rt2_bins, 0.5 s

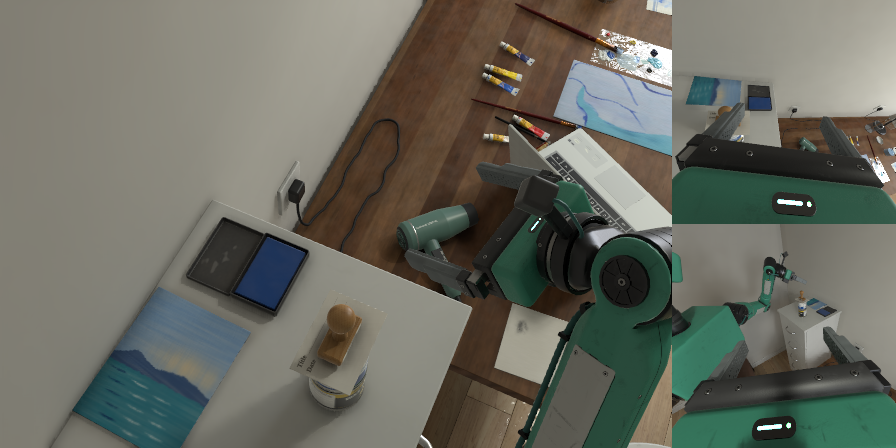R 458 -95 478, -26 93 -26, 96 28 3, 110. L 385 575 340, 76 37 -54, 51 -85 13, 110. Camera 59 836 981, 48 -20 -86, -34 -94 2

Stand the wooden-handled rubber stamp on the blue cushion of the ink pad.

0 128 128 128 128 128 128 0 116 159 96 138 138 194 0
